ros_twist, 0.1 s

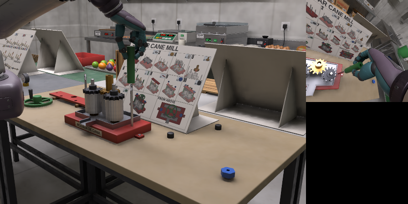R 479 7 259, 0 0 -100, 100 -8 0, 16, tips 15 31 124, 24 61 125, 6 62 125, -10 43 56, -22 42 51. Base. Camera 2 -839 391, 53 80 -28, 83 -55 1

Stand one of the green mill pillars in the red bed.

twist: {linear: {x: 0.003, y: 0.003, z: -0.058}, angular: {x: 0.00, y: 0.00, z: 0.00}}
gripper: {position: 0.001}
thumb: {thumb_x: 0.000, thumb_y: 0.000, thumb_z: 0.000}
index: {index_x: 0.000, index_y: 0.000, index_z: 0.000}
middle: {middle_x: 0.000, middle_y: 0.000, middle_z: 0.000}
ring: {ring_x: 0.000, ring_y: 0.000, ring_z: 0.000}
little: {little_x: 0.000, little_y: 0.000, little_z: 0.000}
cmd_vel: {linear: {x: 0.000, y: 0.000}, angular: {z: 0.00}}
